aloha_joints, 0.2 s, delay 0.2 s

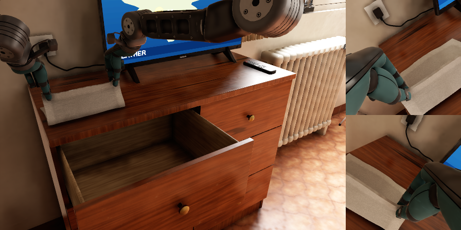R joints -33 11 -43 115 -15 -43 12, 199 52 957, -3 13 -99, 83 56 5, 0, tips 13 38 125, 17 51 126, 6 45 63, -10 43 55. L joints -51 54 -44 127 -58 -60 118, 104 225 956, 8 -13 -99, -94 -34 -3, 0, tips 15 -42 125, 17 -52 126, 6 -45 63, -10 -43 56. Torso joints 624. Base. Camera -633 -86 1278, 88 -5 -48, -6 -100 0
[-0.888, 0.950, -0.762, 2.210, -1.004, -1.049, 2.058, 0.00, 0.015, -0.042, 0.125, 0.017, -0.052, 0.126, 0.006, -0.045, 0.063, -0.010, -0.043, 0.056, -0.576, 0.191, -0.750, 1.999, -0.270, -0.748, 0.211, 0.00, 0.013, 0.038, 0.125, 0.017, 0.051, 0.126, 0.006, 0.045, 0.063, -0.010, 0.043, 0.055, 0.624, 0.000, 0.000, 0.000]

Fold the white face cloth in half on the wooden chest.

[-0.884, 0.971, -0.749, 2.233, -0.945, -1.043, 2.037, 0.00, 0.018, -0.067, 0.114, 0.021, -0.027, 0.115, 0.006, -0.045, 0.063, -0.010, -0.043, 0.056, -0.551, 0.190, -0.759, 2.003, -0.251, -0.796, 0.216, 0.00, 0.016, 0.053, 0.120, 0.019, 0.037, 0.120, 0.006, 0.045, 0.062, -0.010, 0.042, 0.056, 0.623, 0.000, 0.000, 0.000]
